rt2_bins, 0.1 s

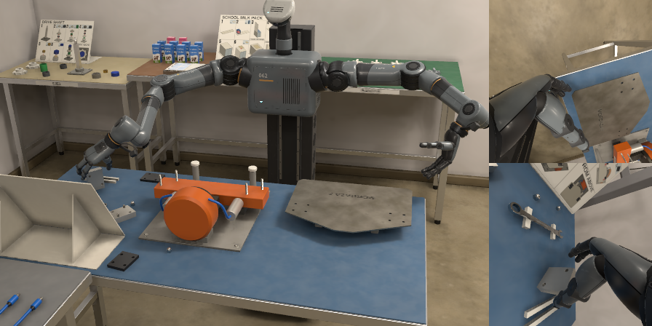R 624 -585 86, -35 -41 -84, 77 -64 -1, 86, tips 17 -5 124, 28 98 125, 6 98 125, -13 40 67. L 437 580 160, 41 -88 -26, 11 -24 97, 96, tips 17 13 122, 29 -106 123, 6 -107 125, -18 -107 121. Base. Camera 2335 511 990, -87 -26 -41, -28 96 -3

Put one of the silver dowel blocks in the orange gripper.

0 126 126 129 138 119 127 25 128 128 128 128 128 128 128 128 128 128 128 128 128 128 128 128 128 128 0 128 128 128 128 128 128 128 128 128 128 128 128 128 128 128
